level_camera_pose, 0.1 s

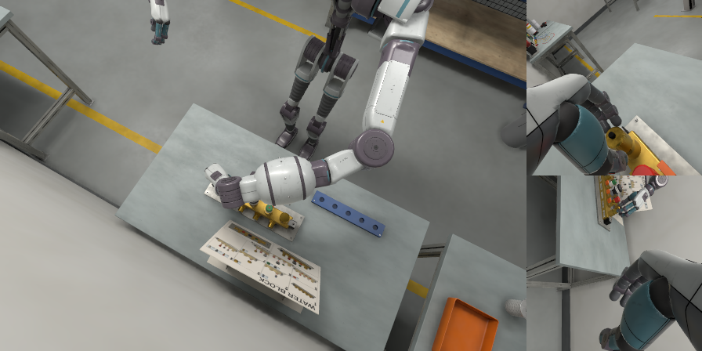R -421 952 901, -47 87 -17, 35 1 -94, 48, tips 22 24 153, 30 92 155, 6 92 154. L -142 1088 309, 3 100 -1, 70 -3 -71, 39, tips 21 -28 153, 34 -88 154, 9 -87 154. Camera 1219, 2 95 30, 100 -2 0
R395738475453587483535501406048t500500500i500500500m500500500 L465772327503600499570497429039t500500500i500500500m500500500

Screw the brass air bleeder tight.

L464772327500600500590500457039
